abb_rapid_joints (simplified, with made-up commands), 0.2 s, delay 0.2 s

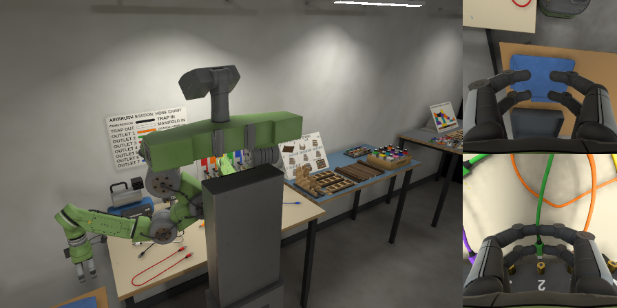R joints 9 20 21 55 140 118 41, 578 -274 45, 0 0 -100, 0 100 0, 0, tips 19 -7 129, 18 4 129, -18 11 129, -18 -13 130. L joints 72 -48 94 66 60 -148 -7, 183 500 193, 0 0 -100, -100 -7 0, 26, tips 18 21 131, 18 -21 131, -18 -21 130, -18 21 131. Torso joints 835. Base. Camera -754 381 982, 81 -43 -39, -48 -88 -3
T_ROB_R: MoveAbsJ [8.8,20.1,20.8,55.3,140.0,118.3,41.2], v10, fine, tool0;
T_ROB_R: g_MoveTo 0.0;
T_ROB_R: Set_thumb [19.4,-6.7,129.1];
T_ROB_R: Set_index [18.4,4.2,128.9];
T_ROB_R: Set_middle [-18.4,11.4,129.4];
T_ROB_R: Set_ring [-18.4,-12.8,130.1];
T_ROB_L: MoveAbsJ [71.6,-47.6,94.2,66.3,60.3,-148.0,-7.3], v10, fine, tool0;
T_ROB_L: g_MoveTo 25.6;
T_ROB_L: Set_thumb [18.3,20.9,130.5];
T_ROB_L: Set_index [18.4,-20.7,130.5];
T_ROB_L: Set_middle [-18.4,-20.7,130.4];
T_ROB_L: Set_ring [-18.4,20.8,130.5];
Set_torso [835.5];
Set_base [0.0,0.0,0.0];

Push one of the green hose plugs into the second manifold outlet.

T_ROB_R: MoveAbsJ [8.3,25.0,17.9,51.3,141.7,115.4,43.3], v100, fine, tool0;
T_ROB_R: g_MoveTo 0.5;
T_ROB_R: Set_thumb [18.9,8.7,117.3];
T_ROB_R: Set_index [18.4,-19.3,110.0];
T_ROB_R: Set_middle [-18.4,-13.2,112.1];
T_ROB_R: Set_ring [-18.4,13.4,111.3];
T_ROB_L: g_MoveTo 25.7;
T_ROB_L: Set_thumb [18.3,21.7,131.0];
T_ROB_L: Set_index [18.4,-21.4,131.2];
T_ROB_L: Set_middle [-18.4,-21.0,130.2];
T_ROB_L: Set_ring [-18.4,21.0,130.4];
Set_base [0.1,0.0,0.0];
